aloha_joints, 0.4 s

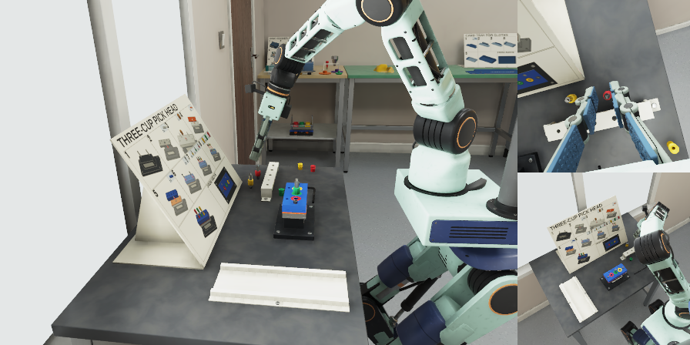R joints -39 35 -79 118 62 53 113, 495 -156 937, 34 0 -94, -7 -100 -2, 22. Torso joints 280. Camera 389 923 1314, 9 -92 -38, -100 -8 -2
[-0.687, 0.616, -1.379, 2.055, 1.076, 0.919, 1.972, 0.16, 0.280]

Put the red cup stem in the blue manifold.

[-0.674, 0.622, -1.350, 2.078, 1.108, 0.887, 1.942, 0.16, 0.279]
